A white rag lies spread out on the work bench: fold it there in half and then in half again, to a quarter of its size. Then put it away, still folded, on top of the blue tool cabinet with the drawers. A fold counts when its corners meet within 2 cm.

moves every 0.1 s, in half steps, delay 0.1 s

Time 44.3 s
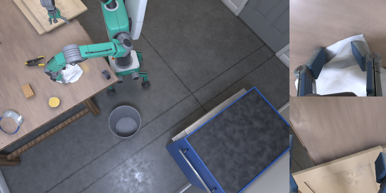C572 R342816498500600501401500490114e347771581 L345861393498600501410498544046e406746388

L500500500
L503494500
L503478500
L504460501
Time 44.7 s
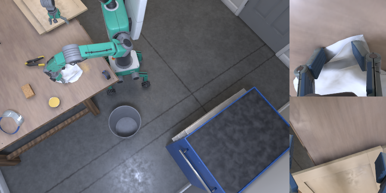C572 R342816497500600501401500490114e347771581 L345860392499600501409498542047e407745388

L512444504500502500500
L522438507500506500511
L540454510500518500500
L556476512498528499521
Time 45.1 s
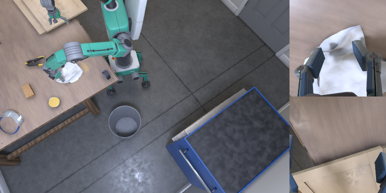C572 R342816497500600501401500490114e347771581 L347850393498600501410498544048e411738388

L566490514498532499500e532478484
L569492514500532497523
L564494515500530497500
L552496511498524499500
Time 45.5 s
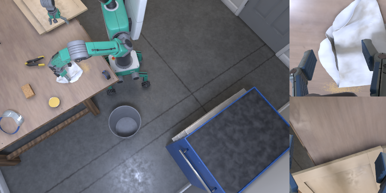C572 R342816497500600501401500490114e347771581 L362847396499600501424499565076e421730386

L530498507500514500500
hold
hold
L502496501
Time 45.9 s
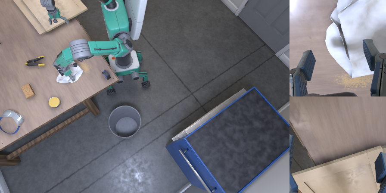C572 R342816497500600501401500490114e347771581 L367847397499600500431499572076e422728385

L503500502
L502522501498500499500
L502546501
L502550501
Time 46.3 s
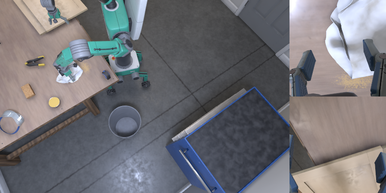C572 R342816497500600501401500490114e347771581 L367851397500600500431500572076e419731386

L502542501500498500500
L502528501
L502518501500500500500
L502512501
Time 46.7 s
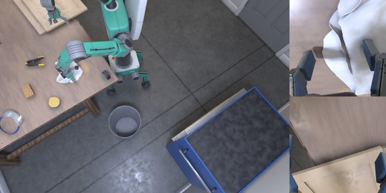C572 R342816497500600501401500490114e347771581 L367860397501600500430500571076e414735387

L502506501
hold
hold
L503504500498500499492
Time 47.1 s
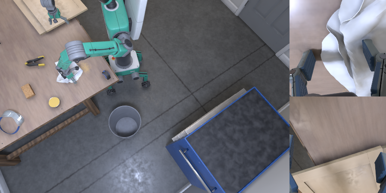C572 R342816498500600501401500490114e347771581 L367861398500600500430500571076e414736387

L502504501498500499484
L500504503
L499504504498500499477
L499504504e490512500
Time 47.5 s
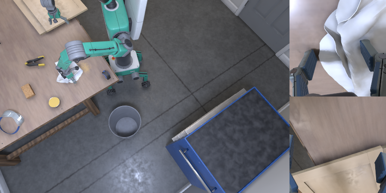C572 R342816498500600501401500490114e347771581 L366860398499600501430499572053e414736388

L499506504498500496492
L499504504
L501504506498500499490
L500504507
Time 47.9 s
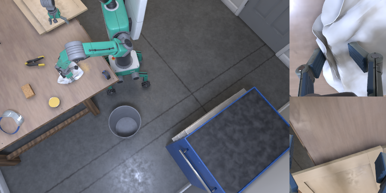C572 R342816498500600501401500490114e347771581 L365861399500600500430500572039e413737388

L497504508498500499492
L496504509
L497504508500500500491
L496502509
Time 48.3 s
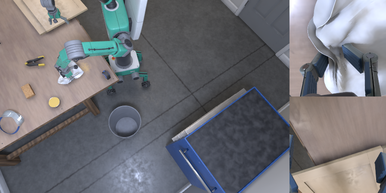C572 R342816497500600501401500490114e347771581 L364861400501600499430501572023e412737389

L494502508500500500492
L494502508
L497502508500500500491
L497502508
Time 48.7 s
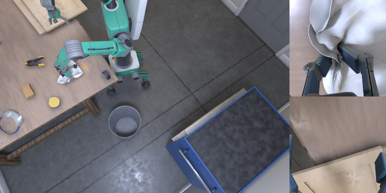C572 R342816497500600501401500490114e347771581 L362861402500600499430501572011e411737390

L497502508500500500494
L496504509500500500494
L496504509500500500494
L497506508
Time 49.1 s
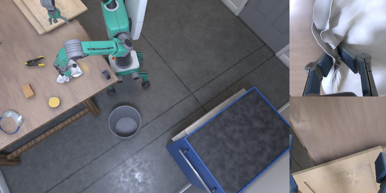C572 R342816498500600501401500490114e347771581 L361860403500600499430501572008e410737391

L498506506
L501506506
L502506504
hold
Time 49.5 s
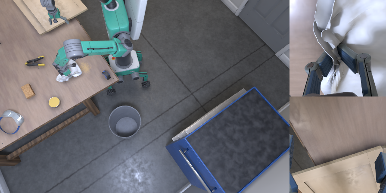C572 R342816498500600501401500490114e347771581 L360860404500600499430501572007e410738391

hold
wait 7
L498484506
L492460514
L486432519
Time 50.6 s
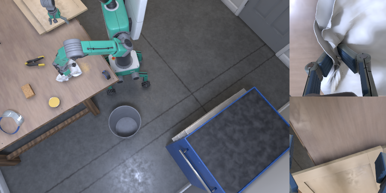C572 R342816497500600501401500490114e347771581 L360858405500600500430500572005e411736392

L483408522e528468496
L483396522500504500500e532466494
L483392520501510498500
L483392520501514498490
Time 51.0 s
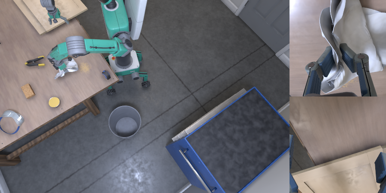C572 R342816497500600501401500490114e347771581 L356842409500600499431500572005e416729392

L484392518500514500500
L489392514500514500500
L493390510500514500500e526482495
L496390505500514500500
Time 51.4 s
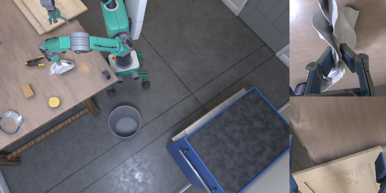C572 R342816498500600501401500490114e347771581 L352815412500600500440500580005e426720393

L501392496501516498500
L508392489501516498500
L513392482500514500500
L517394478500514500500e530488490
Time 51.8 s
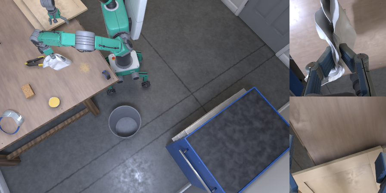C572 R342816498500600501401500490114e347771581 L353792411500600501450500586005e434715392

L521394475500514500500e527492487
L520400473498514499500e522492494
L520404473498514499500e517494498
L518418479498512499500
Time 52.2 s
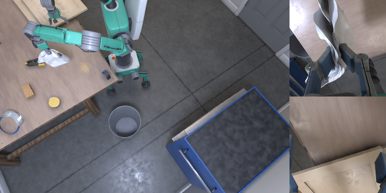C572 R342816497500600501401500490114e347771581 L356770405500600501459500591005e441713390

L514438485500508500500
L508466493
L504488498498502499500
hold
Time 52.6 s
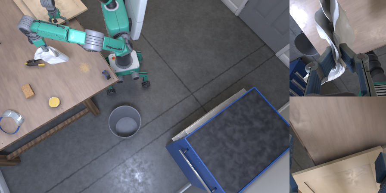C572 R342816497500600501401500490114e347771581 L359759402500600501464499593005e443712390

hold
hold
hold
hold
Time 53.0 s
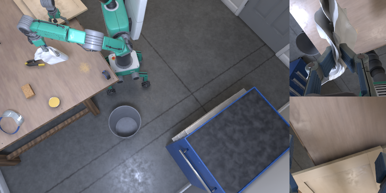C572 R342816497500600501401500490114e347771581 L359759402501600500464500593005e443712390

hold
hold
B495502503
B485507509
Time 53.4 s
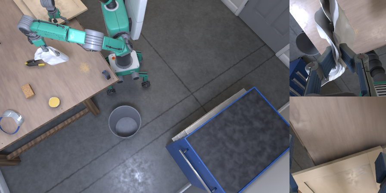C572 R342816497500600501401500490114e347771581 L359759402501600500464500593005e443712390

B474513516
B464517522
B455521527
L508500493502500501500 B448524531
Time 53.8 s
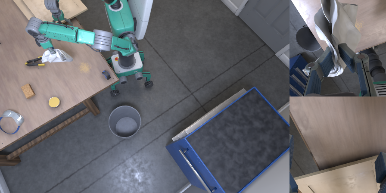C572 R356816489501600500401501484114e359771571 L378759396501600500459501591005e468712386

B444525533
B441525535
B442525536
B445524534
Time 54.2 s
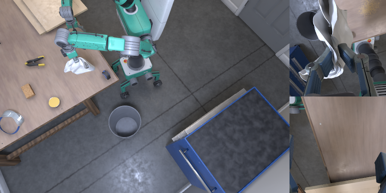C572 R385816475500600501403500474114e380771557 L417759383500600501450500586005e507712384

B449522531
B456520527
B466516521
B476511515
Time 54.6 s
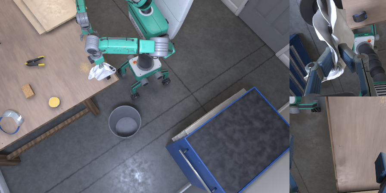C572 R411815465500600501406500466114e396771547 L450759377500600501442499582005e536712386

B487506508
B496504505
B501507510
B503514519
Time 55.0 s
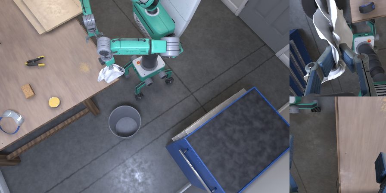C572 R416816462500600501407500463114e399771544 L458759376500600500440500580005e543712386

B503523529
B503531539
B504538549
L511500488 B504543557
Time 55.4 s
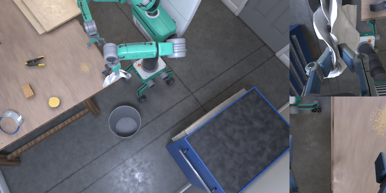C572 R425816442500600500411500454114e401771515 L475759360501600500432501574005e563712376

B503547564
B503550570
B504554575
B504556577
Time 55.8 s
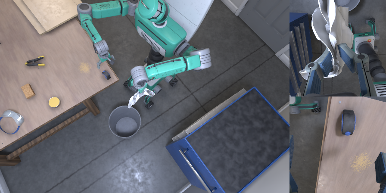C572 R449816403500600501422500437114e411771469 L515759332500600501419500559005e598712367

B503558579
B503559580
B504558578
B504555575
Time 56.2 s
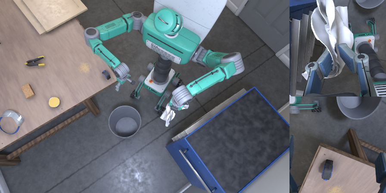C572 R487816364500600501439501421114e434771420 L568759311500600501407500538005e640712365

B503552572
B503548566
B503544560
B503538552
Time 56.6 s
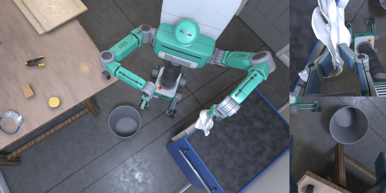C572 R528816339499600501457500410114e462771384 L618760304499600501402499518005e675712371

B503532543
B503525534
B502517524
B501509513
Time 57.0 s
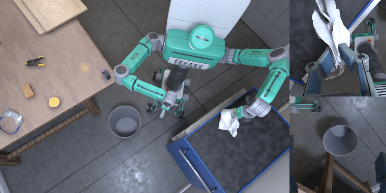C572 R553816328499600501469500405114e479771367 L647760305499600501400499505005e692712377

hold
hold
hold
hold
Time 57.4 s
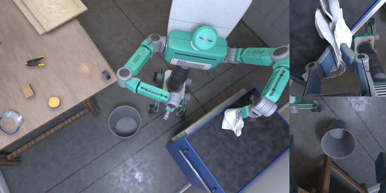C572 R555816328499600500470500405114e480771366 L649759305500600500400500504005e693712378

hold
L506498502
hold
R498498503
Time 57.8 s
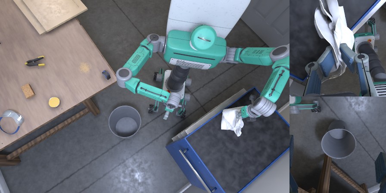C572 R556816327499600500470500405114e481771366 L650759305500600501400500504005e694712378

hold
hold
hold
hold
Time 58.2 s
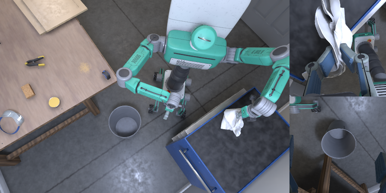C572 R555816328499600500470500405114e481771366 L649759305500600500400500504005e694712378

hold
hold
hold
hold
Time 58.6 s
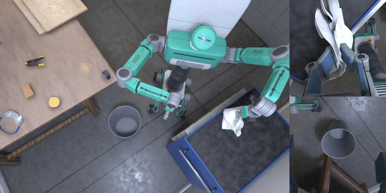C572 R555816328499600500470500405114e480771366 L649759305500600500400500504005e694712378

hold
hold
hold
hold
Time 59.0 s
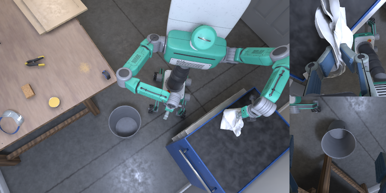C572 R555816328499600500470500405114e480771366 L649759305500600500400500504005e694712378

hold
hold
hold
hold
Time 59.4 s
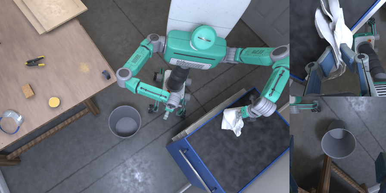C572 R555816328499600500470500405114e480771366 L649759305500600501400500504005e694712378

hold
hold
hold
hold
